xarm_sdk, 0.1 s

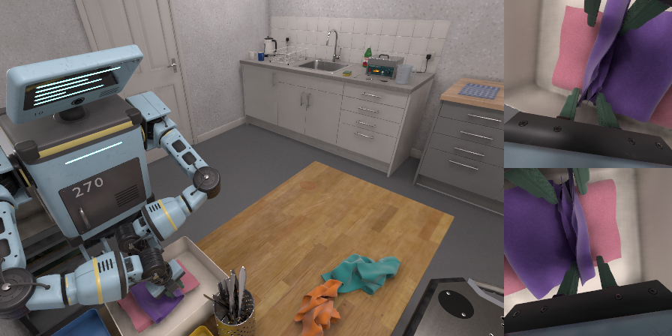R 398 11 802, -9 24 -97, 5 97 24, 32. L 283 12 806, 5 24 -97, -1 -97 -24, 32. Base. Camera 1001 -199 1651, -59 60 -54, 73 68 -4
right.set_servo_cartesian([397.8, 10.6, 802.3, 166.2, -6.0, 178.4])
right.set_gripper_position(244)
left.set_servo_cartesian([282.6, 12.3, 805.7, -166.0, -2.9, -1.4])
left.set_gripper_position(244)
base.move(0.0, 0.0, 0.0)

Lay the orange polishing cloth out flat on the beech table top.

right.set_servo_cartesian([397.9, 21.0, 805.0, 161.5, -5.8, 178.4])
left.set_servo_cartesian([282.8, 22.8, 807.4, -161.3, -3.1, -1.6])
base.move(0.0, 0.2, 0.0)
